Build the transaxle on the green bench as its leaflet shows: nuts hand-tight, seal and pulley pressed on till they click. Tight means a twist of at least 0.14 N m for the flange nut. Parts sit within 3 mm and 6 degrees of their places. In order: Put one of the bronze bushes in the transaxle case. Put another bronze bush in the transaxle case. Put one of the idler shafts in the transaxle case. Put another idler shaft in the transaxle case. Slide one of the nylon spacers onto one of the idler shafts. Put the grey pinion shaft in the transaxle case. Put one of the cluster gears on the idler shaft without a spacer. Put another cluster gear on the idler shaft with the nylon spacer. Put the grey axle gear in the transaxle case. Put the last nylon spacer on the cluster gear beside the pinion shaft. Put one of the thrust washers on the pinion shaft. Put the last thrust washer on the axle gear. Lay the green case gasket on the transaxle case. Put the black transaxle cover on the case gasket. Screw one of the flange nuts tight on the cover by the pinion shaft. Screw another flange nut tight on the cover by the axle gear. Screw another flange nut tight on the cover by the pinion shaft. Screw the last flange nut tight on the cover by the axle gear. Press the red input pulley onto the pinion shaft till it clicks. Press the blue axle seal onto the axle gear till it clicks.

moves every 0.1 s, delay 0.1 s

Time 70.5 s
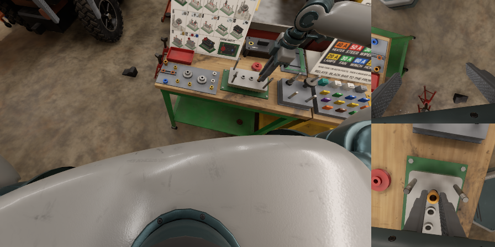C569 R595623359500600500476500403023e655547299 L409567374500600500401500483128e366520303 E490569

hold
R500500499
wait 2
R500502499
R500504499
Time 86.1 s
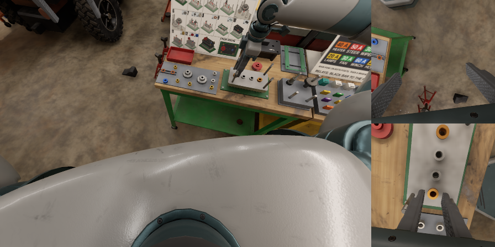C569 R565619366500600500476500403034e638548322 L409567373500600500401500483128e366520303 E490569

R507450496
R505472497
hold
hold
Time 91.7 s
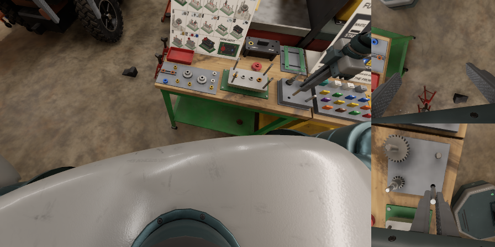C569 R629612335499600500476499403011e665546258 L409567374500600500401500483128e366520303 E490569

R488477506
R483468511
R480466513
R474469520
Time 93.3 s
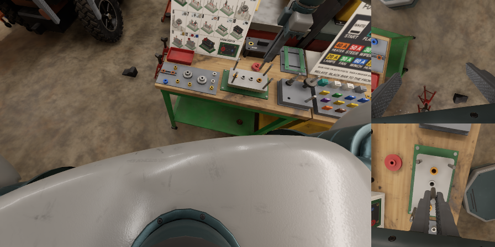C569 R584598361500600499476499403011e650541308 L409568374500600500401500483128e366520303 E490569

R477527505
R486529503
R494530501
R498521500
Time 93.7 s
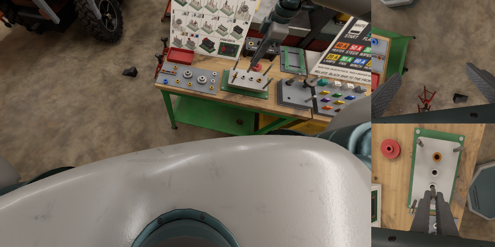C569 R576608364500600499476499403011e645544315 L409567373500600500401500483128e366520303 E490569

R500511499
hold
hold
hold
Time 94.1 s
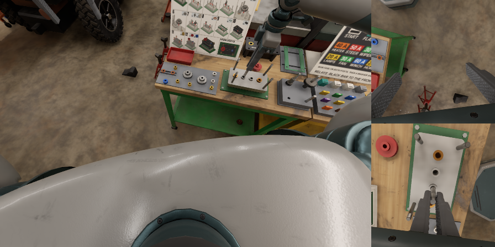C569 R576612364500600500476499403011e645545315 L409567373500600500401500483128e366520303 E490569

R499502499501500500500
R498504499501500501500
R498504499
R499501499501500501500
hold
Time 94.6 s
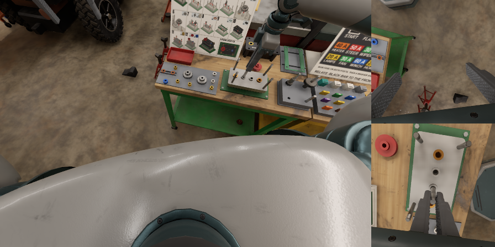C569 R575613364499600500476500403011e645546314 L409567373500600500401500483128e366520303 E490569

hold
R499499499
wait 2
R499501499
R500503498
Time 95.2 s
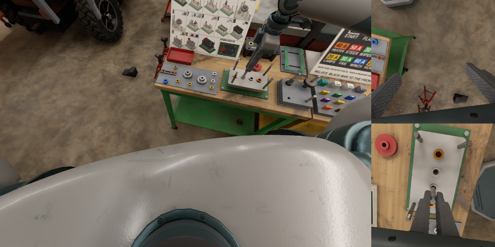C569 R575614364498600501476500403011e645546314 L409567373500600500401500483128e366520303 E490569

R500505498
R500506498
hold
hold
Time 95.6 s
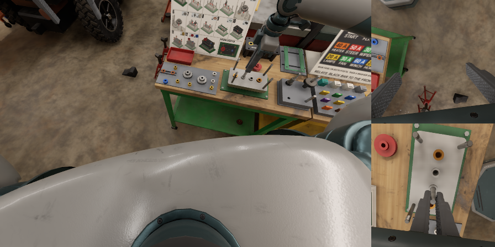C569 R575615364499600501476501403011e645546314 L409567374500600500401500483128e366520303 E490569

hold
hold
R499502499e498498503
R499506499
R499509499
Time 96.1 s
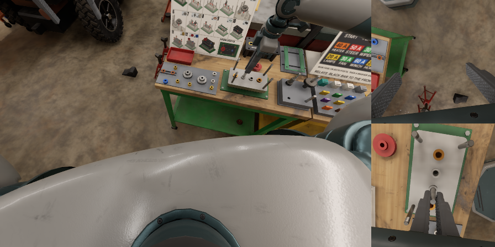C569 R575616364499600501476501403011e646547314 L409567373500600500401500483128e366520303 E490569

R499510499
R500507499
hold
hold
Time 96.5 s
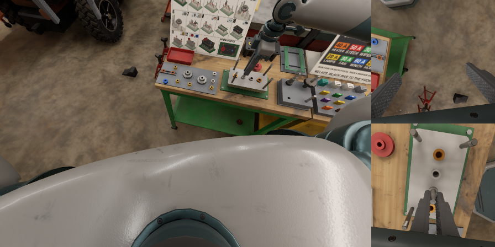C569 R575620364499600501476501403011e645547314 L409567373500600500401500483128e365520303 E490569

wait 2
R499501499
R499503499
R499503499
hold
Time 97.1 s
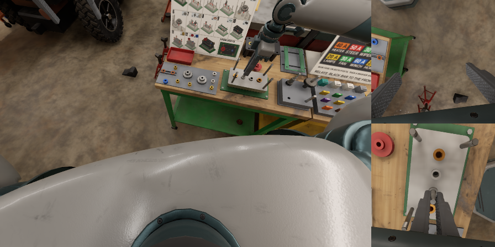C569 R575620364499600501476500403011e645547314 L409567374500600500401500483128e366520303 E490569

hold
R499504499
R499505499
hold
R500506499
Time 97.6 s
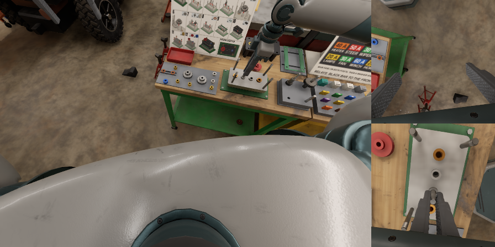C569 R575620364499600501476501403011e645548315 L409567374500600500401500483128e366520303 E490569

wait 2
R499503499
R499501499500500500515
R499500499
hold
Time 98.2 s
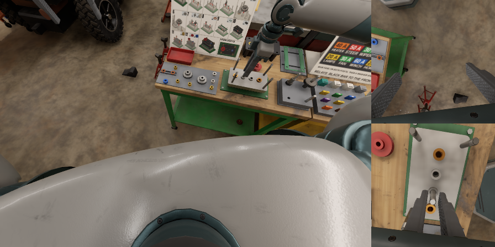C569 R575621364499600501476500403026e645548315 L409568374500600500401500483128e366520303 E490569

hold
R500494498
R500476499
R501458499499500499500
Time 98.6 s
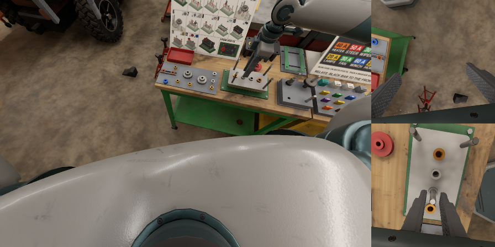C569 R575619364499600501476500403026e645547314 L409567373500600500401500483128e366520303 E490569

R506452497
R512460494
R512476493
hold
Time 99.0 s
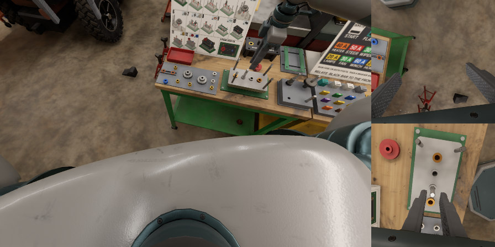C569 R578607363500600500476500403026e646544313 L409567373500600500401500483128e366520303 E490569

hold
hold
hold
hold
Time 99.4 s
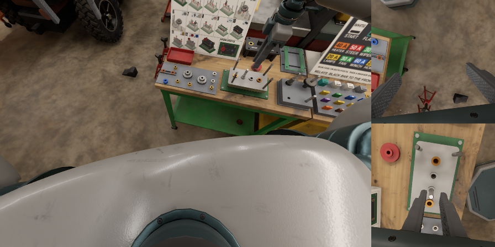C569 R579605363500600500476500403026e647543312 L409567374500600500401500483128e366520303 E490569

R517498493
R535497486
R551497479
R557497475
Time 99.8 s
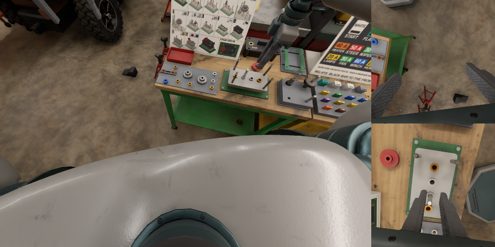C569 R585605360500600500476500403026e650543308 L409568373500600500401500483128e366520303 E490569

R559497474
R559497474
R558500473
R557503471
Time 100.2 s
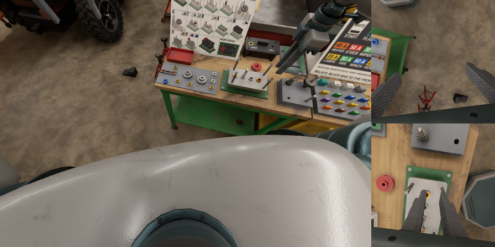C569 R604604353499600500476500403026e658544290 L409567374500600500401500483128e365520303 E490569

R557505470
R557506470e512505446
R557507470
R556508470e507507450 Le502501502
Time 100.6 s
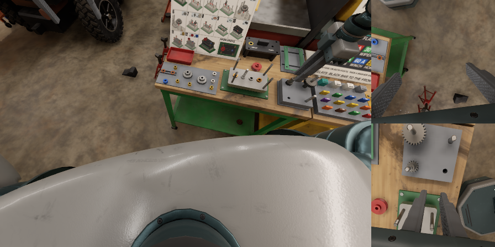C569 R623606343499600500476500403026e664544271 L409567374500600500401500483128e365520303 E490569

R556508471
R554510472
R547519476
R537525481
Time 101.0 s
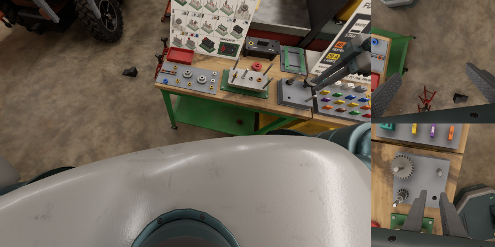C569 R641609334499600500476500403026e666546254 L409567374500600500401500483128e366520304 E490569

R523522488
hold
R503504498
R500500499
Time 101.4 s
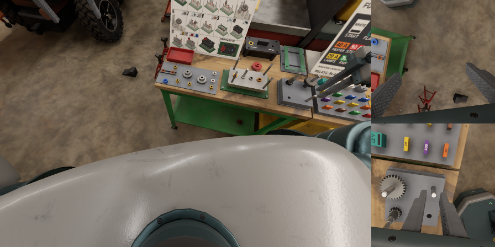C569 R649616331500600500476500403026e666546247 L409567374500600500401500483128e365520303 E490569

hold
hold
R498508499e500504502 Le501499501
R497517499
R497524499
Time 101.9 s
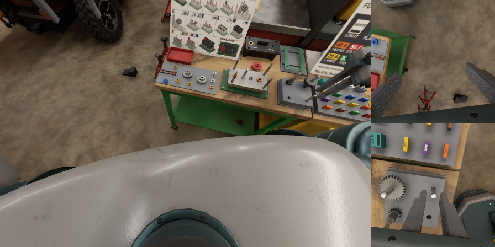C569 R649617331500600500476500403026e666546247 L409567374500600500401500483128e366520304 E490569

R497524499
R498517499
hold
hold
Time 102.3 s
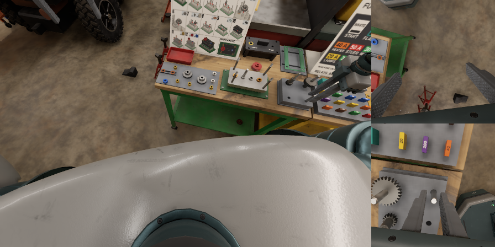C569 R648625331500600500476500403026e666547248 L409567374500600500401500483128e365520303 E490569

hold
hold
R499499499500500500474
hold
hold
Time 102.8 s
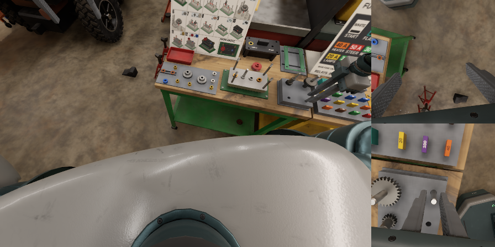C569 R648625331500600500476500403018e666547248 L409567374500600500401500483128e366520303 E490569

hold
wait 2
R499493499
R499486499
R499478499
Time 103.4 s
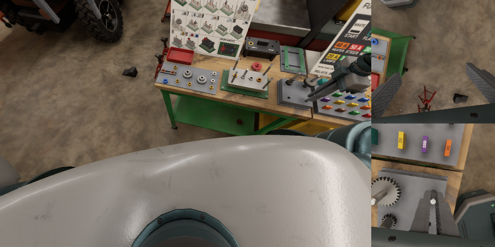C569 R648625331500600499476499403011e666547248 L409567374500600500401500483128e365520303 E490569

R499473500
R500471499
R500471499
R500479498
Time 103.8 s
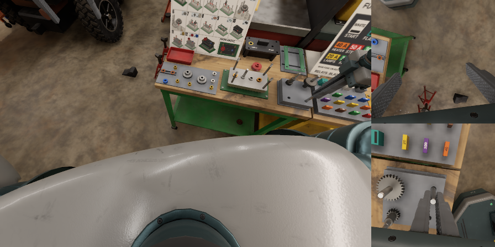C569 R648618331500600500476500403011e666546248 L409567374500600500401500483128e366520303 E490569

hold
hold
hold
hold
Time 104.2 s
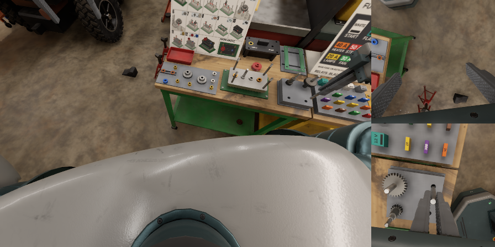C569 R648613331500600500476500403011e666546247 L409567374500600500401500483128e366520303 E490569

R493487504e500503508
R487476508
R481466511
R478465512
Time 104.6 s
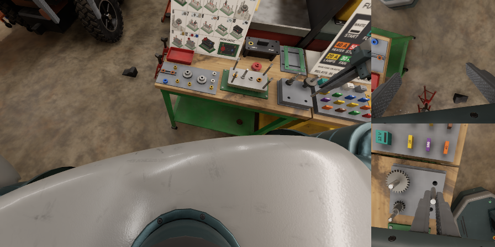C569 R645607333500600500476500403011e666547251 L409567374500600500401500483128e365520303 E490569

R468469517
R456475523
R447480527
R443482529
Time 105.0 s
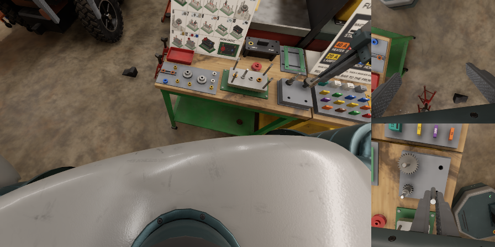C569 R635599339500600500476500403011e665546258 L409567374500600500401500483128e365520304 E490569

R443483529
R444484530
R443491528
R442497527
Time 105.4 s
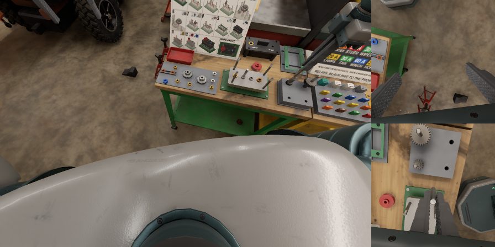C569 R617594348500600499476500403011e663544276 L409567374500600500401500483128e366520303 E490569

R441502525e479494555
R441505524
R441514520
R443525516
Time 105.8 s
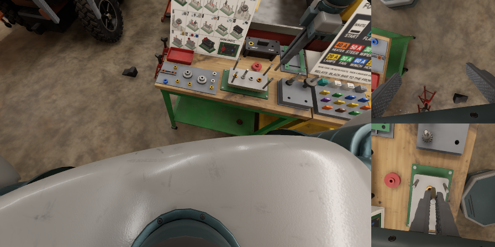C569 R599595357500600499476499403011e657542294 L409567374500600500401500483128e366520303 E490569

R457531510
R473532505
R488531502
R495530500
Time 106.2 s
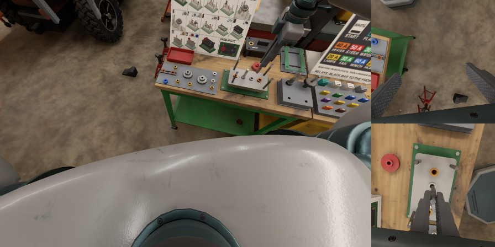C569 R586605361500600499476499403011e651543306 L409567373500600500401500483128e366520303 E490569

R499522500
hold
hold
hold
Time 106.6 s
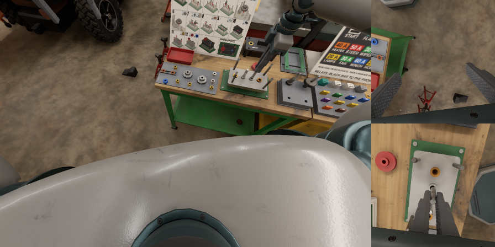C569 R585612361500600500476500403011e650546307 L409567374500600500401500483128e366520303 E490569

hold
R500500499
R500502500
R500505500
R500507500
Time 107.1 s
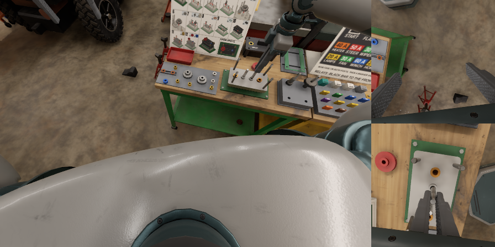C569 R585613362500600500476500403011e650546307 L409567374500600500401500483128e366520303 E490569

hold
hold
R499500499
hold
hold
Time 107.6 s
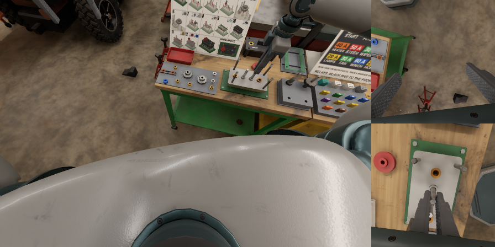C569 R585615362500600500476500403011e650547307 L409567374500600500401500483128e366520303 E490569

R500502499
R500506499
R500509500
R500511500e499500502 Le502500502
R500511500
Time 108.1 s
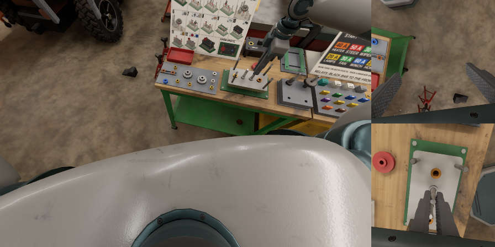C569 R585617362500600500476500403011e650548307 L409567374500600500401500483128e366520303 E490569

R501510500
R501507500
hold
hold
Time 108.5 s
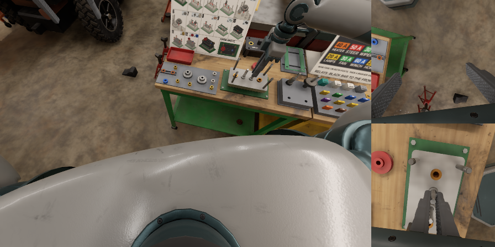C569 R585620362499600499476499403011e650548307 L409567374500600500401500483128e366519303 E490569

hold
R501500499501500500520
hold
hold
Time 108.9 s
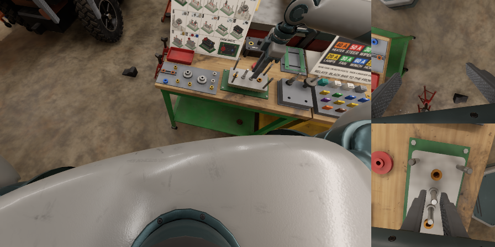C569 R585620362499600499476499403031e650548307 L409567374500600500401500483128e366519303 E490569

hold
R499495498
R499478498
R498461498
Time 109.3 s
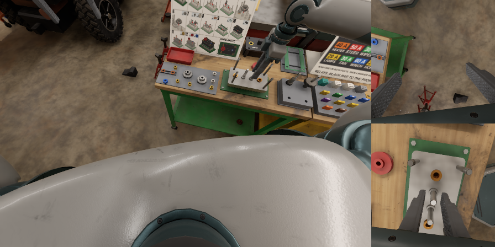C569 R585620362499600500476500403031e650548306 L409567374500600500401500483128e366519303 E490569

R494454499
R490460500
R490474500
hold
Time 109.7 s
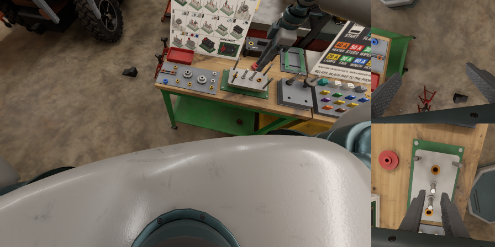C569 R584607362499600500476500403031e650544307 L409567374500600500401500483128e366519303 E490569

hold
hold
hold
R481498505
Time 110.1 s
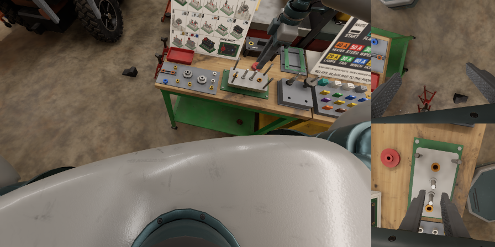C569 R583605362499600500476500403031e649544308 L409567374500600500401500483128e366519303 E490569

R463497511
R448496517e465495546
R443496519
R443496519
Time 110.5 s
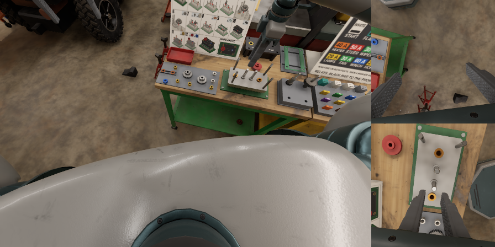C569 R572605366500600500476500403031e644543316 L409567374500600500401500483128e366519303 E490569

R444498517
R449508516
R454520515
R459530515
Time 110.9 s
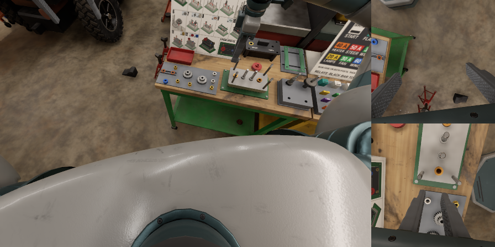C569 R554605372500600500476500403031e631542330 L409567373500600500401500483128e366519303 E490569

R464533514
R473536511e475515518
R483538506
R490541503
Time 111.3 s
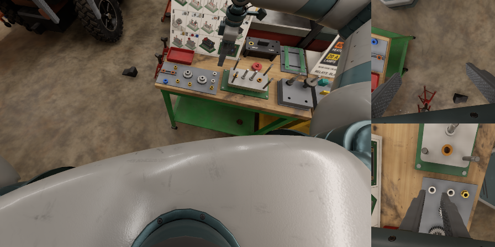C569 R543618377500600499476499403031e619548339 L409567373500600500401500483128e366519303 E490569

R493539501
R496528500
R498516500
hold
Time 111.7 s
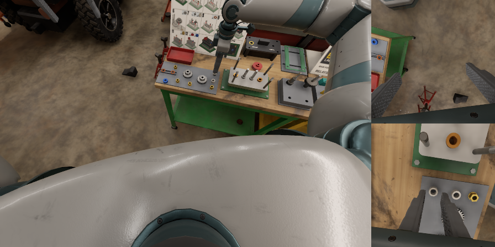C569 R541628377500600500476500403031e618552340 L409566373500600500401500483128e366519303 E490569

hold
hold
hold
R501506498
R501513497
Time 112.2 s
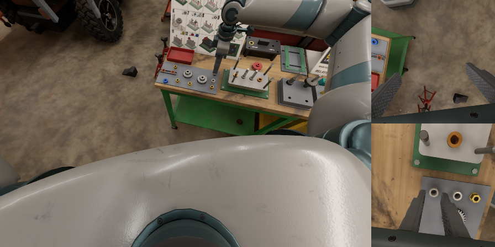C569 R541629377500600500476500403031e618553340 L409566373500600500401500483128e366519303 E490569

R501520497
R501521498
R501516498
hold
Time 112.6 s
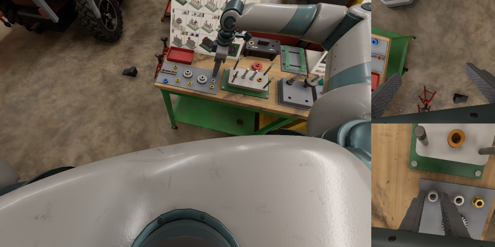C569 R541635377500600500476500403031e618556340 L409566373500600500401500483128e366519303 E490569

hold
hold
hold
R500499499500500500469
hold
